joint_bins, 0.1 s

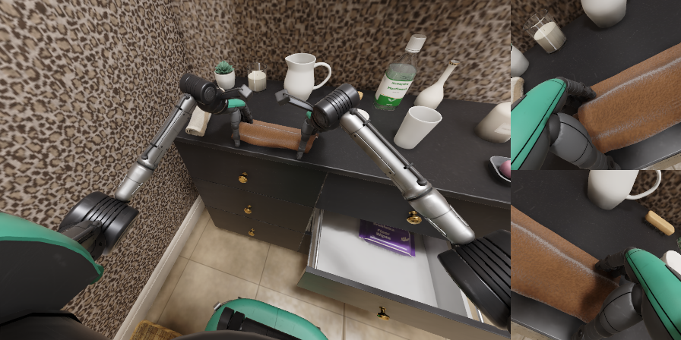R joints 59 10 -52 86 22 -80 56, 596 42 870, 0 18 -98, 100 0 0, 96, tips 15 -10 124, 21 101 126, 4 108 125, -12 105 121, -28 102 104. L joints 38 32 -16 99 36 -79 24, 597 231 870, 0 -18 -98, -100 -1 0, 96, tips 14 10 124, 21 -104 125, 4 -108 124, -13 -104 122, -28 -103 103. Torso joints 222. Base. Head 18 42. Camera 144 26 1267, 60 23 -77, 31 -95 -5

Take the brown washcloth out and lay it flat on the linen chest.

130 127 130 129 129 124 127 255 128 128 128 128 128 128 129 127 128 128 128 128 128 128 128 131 128 128 129 129 124 129 255 128 128 128 128 128 128 128 129 128 128 128 128 128 129 128 128 128 128 128 128 128
